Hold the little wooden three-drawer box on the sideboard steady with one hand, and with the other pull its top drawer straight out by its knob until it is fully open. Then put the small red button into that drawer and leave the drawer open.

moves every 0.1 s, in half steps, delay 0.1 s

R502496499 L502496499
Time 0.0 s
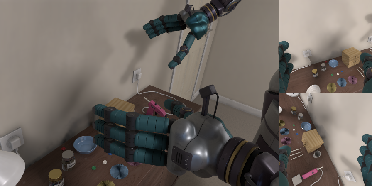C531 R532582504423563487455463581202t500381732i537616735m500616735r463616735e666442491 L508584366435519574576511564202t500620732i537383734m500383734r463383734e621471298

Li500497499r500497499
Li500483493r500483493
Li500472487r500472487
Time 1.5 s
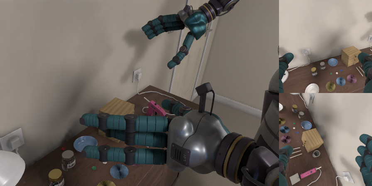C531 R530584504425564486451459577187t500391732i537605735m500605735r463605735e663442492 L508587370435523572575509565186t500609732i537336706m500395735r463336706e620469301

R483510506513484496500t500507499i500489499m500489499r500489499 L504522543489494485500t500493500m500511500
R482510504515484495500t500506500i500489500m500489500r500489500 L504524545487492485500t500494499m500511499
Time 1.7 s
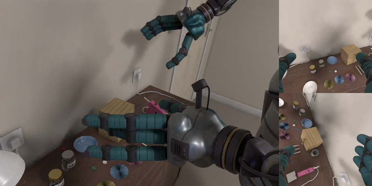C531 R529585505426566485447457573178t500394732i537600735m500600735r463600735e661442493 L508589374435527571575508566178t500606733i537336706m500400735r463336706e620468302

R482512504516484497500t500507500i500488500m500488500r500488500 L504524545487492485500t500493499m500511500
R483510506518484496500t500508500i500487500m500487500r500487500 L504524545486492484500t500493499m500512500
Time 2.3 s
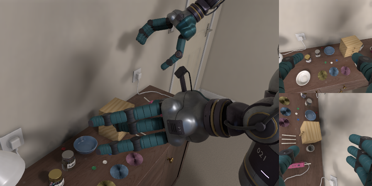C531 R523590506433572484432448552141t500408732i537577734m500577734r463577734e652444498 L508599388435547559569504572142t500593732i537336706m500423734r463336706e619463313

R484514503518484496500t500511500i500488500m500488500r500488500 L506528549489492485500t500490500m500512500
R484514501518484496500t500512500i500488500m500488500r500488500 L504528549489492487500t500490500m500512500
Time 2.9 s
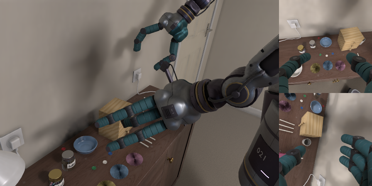C531 R516598507439578487421444525095t500430732i537553734m500553734r463553734e641447502 L508611406440564547563502578099t500574732i537336706m500447735r463336706e610460335

R485522499518484498500t500512500i500496500m500496500r500496500 L502530550495494491500t500488500m500512500e471506577
R484524497518484498500t500512500i500498500m500498500r500498500 L504532549497494492500t500488500m500512500
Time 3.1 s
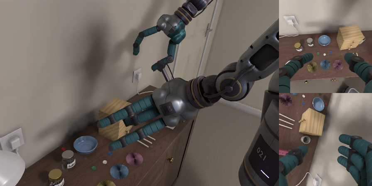C531 R515600508441580488420443518087t500434732i537550735m500550735r463550735e640447502 L509614410441567545561501579089t500570732i537336706m500452735r463336706e609460339

R484526497518482498500t500506500i500499500m500499500r500499500 L503534547498494494500t500488500m500512500
R486528496516482499500t500505499i500496499m500496499r500496499 L503532547500496494500t500488500m500512500
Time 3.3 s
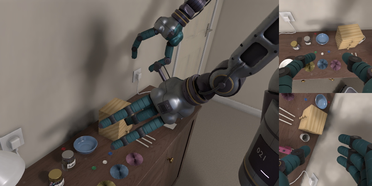C531 R513603508442581489419443509079t500442732i537548735m500548735r463548735e636448503 L509618415442569543559499580074t500563732i537336706m500460735r463336706e606461346

R487530498515482499500t500502500i500499500m500499500r500499500 L506534549500498494500t500488500m500505500
R489532497515482499500t500505500 L505532547503498495500t500488500m500505500
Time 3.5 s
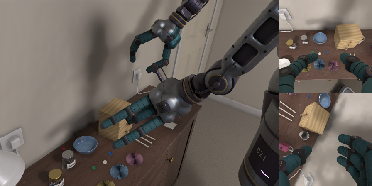C531 R511607507443582490418443499075t500444732i537548734m500548734r463548734e632450505 L509622421443571543558498581060t500556732i537336706m500468735r463336706e603463352

R485534494513480500500t500506499i500498500m500498500r500498500 L503532547504498494500t500488500m500504500
R487538494510480499500t500501500i500501500m500501500r500501500 L503532547504498494500t500487500m500503500
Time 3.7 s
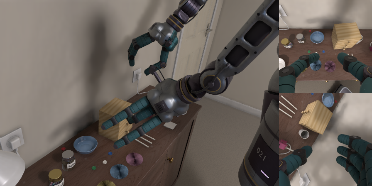C531 R509611507445583491418444490072t500446732i537547734m500547734r463547734e628452507 L509626426445572543557496582051t500549732i537336706m500470735r463336706e600465357

R486540496508478499500t500501500 L504532549504498494500t500487500e468530544
R485542494504478501500 L506532549504498494500t500492500
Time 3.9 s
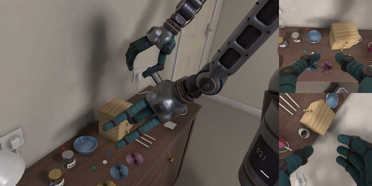C531 R507616507446584490418445482069t500449731i537546734m500546734r463546734e623455509 L509631431446572543556493582040t500541732i537336706m500473735r463336706e596468360

R488544496503478501500 L505532547504498494500t500496498i500503503m500509497r500503503
R486542496501476502500 L504532549504498494500t500498500i500500501m500501500r500500501
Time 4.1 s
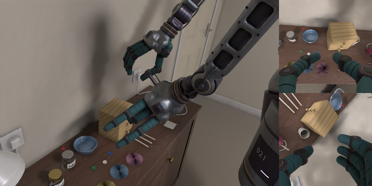C531 R506621506447584487420446473070t500449731i537547734m500547734r463547734e619458513 L509635437448573544555490583033t500535732i537336706m500473735r463336706e593471365

R485542494498476501500 L505532547504498492500t500497500m500502500
R486542496496476501500 L505532547504498492500t500492498i500506505m500508497r500506505
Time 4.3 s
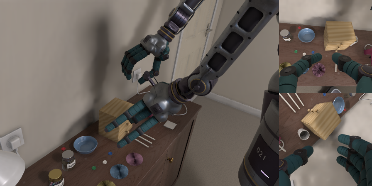C531 R504626506449584482423446466070t500449731i537548734m500548734r463548734e615463517 L510639443449574544554487583028t500533731i537337708m500477733r463337708e591474369

R484542495496476501500 L503532547501498491500t500497500i500500499m500497501r500500499
R484542497496478501500 L504532549501498491500i500498498r500498498
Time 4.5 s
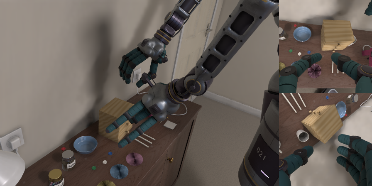C531 R502633505451584475428445458070t500449731i537548734m500548734r463548734e608470522 L510644449452575545553484583020t500529731i537340710m500481732r463340710e587479374

R484544495496478501500 L504530549501498491500
R484544495496478501500 L506530549499496492500
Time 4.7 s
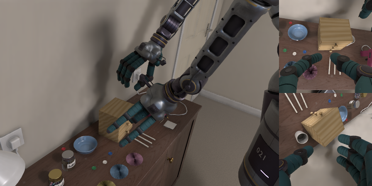C531 R499638505454583469432445452070t500449731i537548734m500548734r463548734e603475525 L510648455454577545551482584026t500529731i537336707m500475734r463336707e585482378

R484542497498480501500 L505526547499496492500
R484538497499482503500 L506524542497496492500
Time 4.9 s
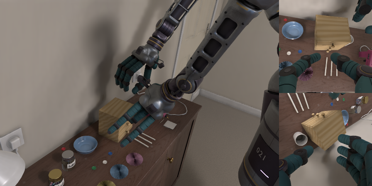C531 R497643504457583464436444447070t500449731i537548734m500548734r463548734e598480527 L510652460456579544549480585028t500530732i537336706m500474735r463336706e584485383

R486530496499484503500 L504518532497496492500
R491522497501488502500 L504514526498498494500
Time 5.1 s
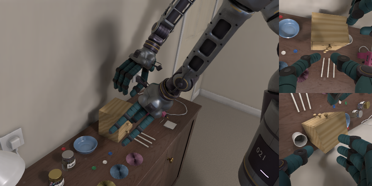C531 R496646504459582461440443444070t500449731i537548734m500548734r463548734e596483528 L510654464458580543548480585028t500530732i537336706m500474735r463336706e584486386

R494512496501492502500 L503506516
R496506495501496502500 L503502508499500498500
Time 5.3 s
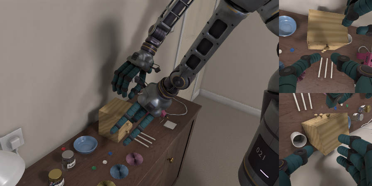C531 R494650503461582458444443441070t500449731i537548734m500548734r463548734e593488529 L511656467460582541546479586028t500530732i537336706m500474735r463336706e584488390

L505498503
hold
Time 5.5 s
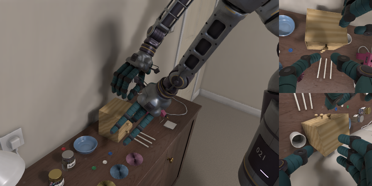C531 R494651503462582457444443440070t500449731i537548734m500548734r463548734e592488529 L511657468460582541546479586028t500530732i537336706m500474735r463336706e584488390

L502496499501500502500
hold
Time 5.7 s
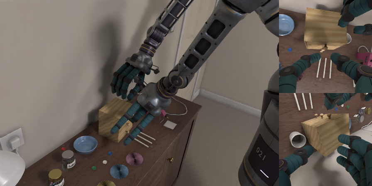C531 R494651503461582458444443440070t500449731i537548734m500548734r463548734e593488529 L511657468460582541546479586028t500530732i537336706m500474735r463336706e584488391

R502496499
hold
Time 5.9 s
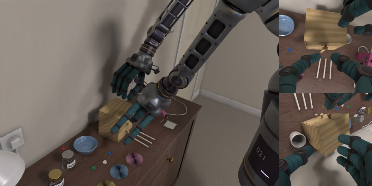C531 R494651503461582458444443440070t500449731i537548734m500548734r463548734e593488529 L511657468460582541546479586028t500530732i537336706m500474735r463336706e584488391

hold
R503494497 L505494496
R505492496
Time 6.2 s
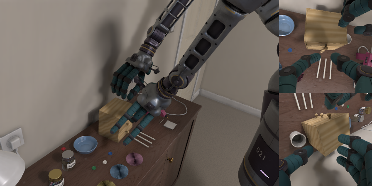C531 R494651503461582458444443440070t500449731i537548734m500548734r463548734e593488529 L511657468460582541546479586028t500530732i537336706m500474735r463336706e584488391

L505494496
hold
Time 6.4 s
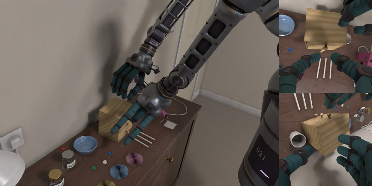C531 R494651503461582458444443440070t500449731i537548734m500548734r463548734e593488529 L511657468460582541546479586028t500530732i537336706m500474735r463336706e584488390

hold
R501502497 L498498501
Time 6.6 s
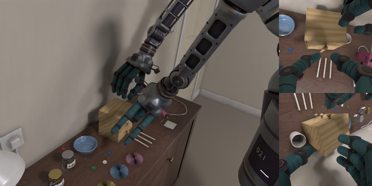C531 R494650503461582458444443440070t500449731i537548734m500548734r463548734e593488529 L511657468460582541546479586028t500530732i537336706m500474735r463336706e584488390

R500508494 L495502504
R497516491 L492510507
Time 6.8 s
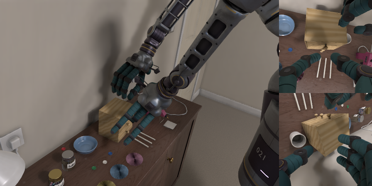C531 R494651503461582458444443440070t500449731i537548734m500548734r463548734e593488529 L511657468460582541546479586028t500530732i537336706m500474735r463336706e584488390

R494524489 L489514510
R494530489 L484518514
